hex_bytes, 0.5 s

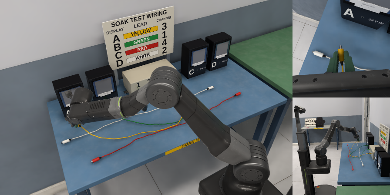R -359 811 789, -35 89 29, 64 0 77, 13. Base. Camera 881, -3 65 76, 100 5 0

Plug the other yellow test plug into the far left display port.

91C94092A60980BBF1FF6800800800
